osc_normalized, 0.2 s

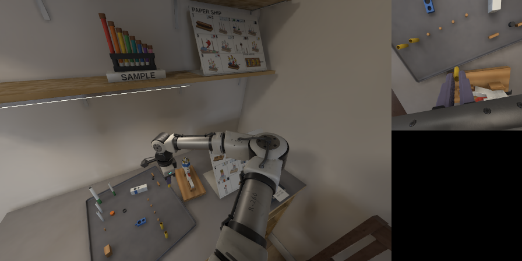R 672 132 166, 0 0 -100, 88 47 0, 10. Base. Head 0 31. Camera 260 0 698, 85 0 -52, 0 -100 0

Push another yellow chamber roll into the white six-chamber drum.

[0.240, -0.101, 0.105, -0.012, 0.005, -0.153, 0.87, 0.000, 0.000, 0.000, 0.000, 0.000]
